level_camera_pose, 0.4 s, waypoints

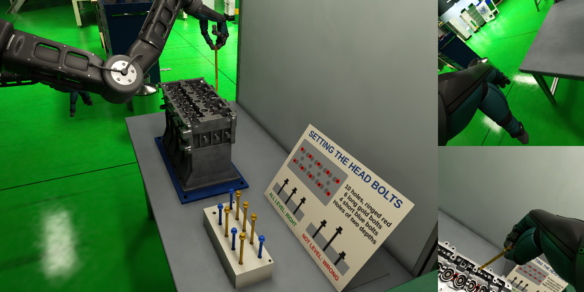R -11 297 1094, 12 99 -2, 92 -11 36, 3, tips 15 37 124, 23 55 125, 6 55 124, -10 43 55. L -594 619 1272, 0 100 0, -31 0 -95, 96, tips 15 12 123, 21 -106 124, 4 -106 125, -13 -107 122. Camera 782, 0 54 84, 100 0 0
R497574524512599498592489536003t500500500i500500500m500500500r500500500 L352655568500600500469500405096t500500500i500500500m500500500r500500500

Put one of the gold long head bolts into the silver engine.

R488576530511599498593490537000t502518493i497487495m500492496 L352655568500600500468500405096
